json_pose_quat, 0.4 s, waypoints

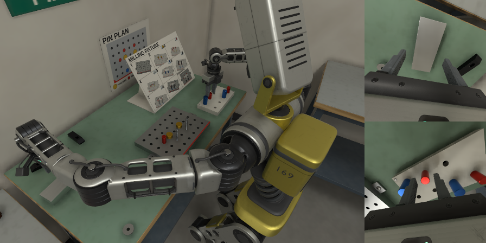R 446 -299 66, 0 0 -100, -9 -100 0, 38. L 524 490 76, 0 0 -100, 96 27 0, 83. Base. Camera -83 535 740, 48 -56 -67, -74 -67 2
{"right": {"position": [0.446, -0.299, 0.066], "rotation": [0.000, 0.999, -0.045, 0.002], "gripper": 0.038}, "left": {"position": [0.524, 0.490, 0.076], "rotation": [0.002, 0.603, 0.797, 0.000], "gripper": 0.083}, "base": [0.000, 0.000, 0.000]}

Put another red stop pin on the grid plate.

{"right": {"position": [0.446, -0.299, 0.054]}, "left": {"position": [0.525, 0.489, 0.076]}}
